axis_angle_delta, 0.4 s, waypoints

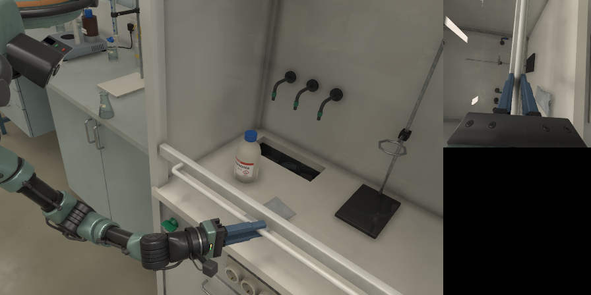R 665 -67 1051, 95 32 -7, -5 -6 -100, 14. Camera 511 -637 1676, 7 82 -57, 100 -5 6

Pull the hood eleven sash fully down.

position: 0.0 0.0 -9.0; rotation: -0.45 0.87 0.20 1.3; gripper: 0.0
